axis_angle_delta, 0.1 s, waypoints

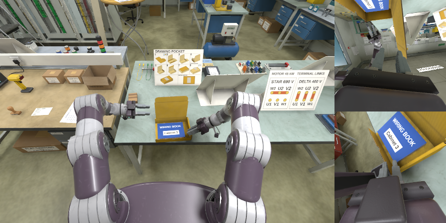R 481 -142 80, -2 73 -68, 92 -26 -31, 15. L 561 115 195, 14 -97 -21, 95 7 29, 34. Base. Head 0 50. Camera 22 0 830, 64 0 -77, 0 -100 0

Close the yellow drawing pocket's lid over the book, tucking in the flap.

right position: 1.0 -0.4 0.1; rotation: 0.37 0.71 -0.60 13.4; gripper: 1.1
left position: 3.2 0.1 1.0; rotation: -0.58 0.81 -0.08 13.0; gripper: 4.0
base: 0.0 0.0 0.0
head: 0.1 0.0
